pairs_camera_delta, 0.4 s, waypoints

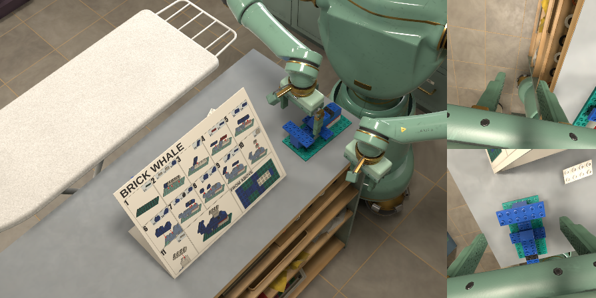R 204 -86 1463, 8 55 83, -65 -60 46, 110. L 362 79 1430, 9 54 83, -65 -61 47, 48. Base. Camera 2179, -8 -55 -83

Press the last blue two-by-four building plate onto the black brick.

R: position x=+0 y=+1 z=+0 rotation rx=+0.1 ry=+0.0 rz=+0.0 | L: position x=+0 y=+0 z=+0 | base forward=+3 left=-1 turn_left=+1.5
